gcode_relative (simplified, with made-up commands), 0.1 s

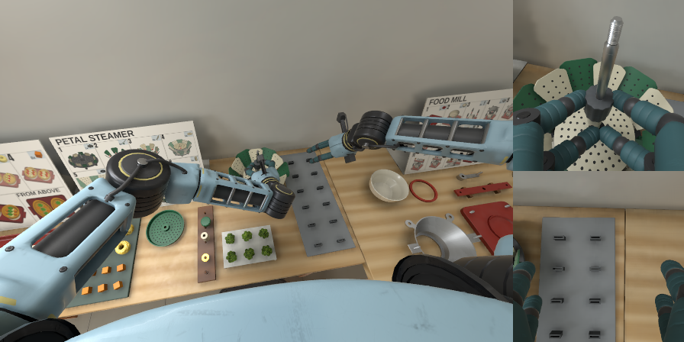R 495 -320 173, 42 2 -91, 4 -100 0, 112, tips 18 -66 131, 19 65 131, -19 65 132, -19 -65 131. L 500 -79 127, 83 8 -55, 16 -98 10, 17, tips 19 17 130, 19 -16 130, -19 -5 127, -19 8 127. Base. Head -9 57. Camera 123 -13 705, 53 -8 -84, -15 -99 0

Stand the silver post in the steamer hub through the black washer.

T2 G91 G1 X1.0 Y-1.1 Z-1.3 A0.0 B0.0 C0.0 S2.4
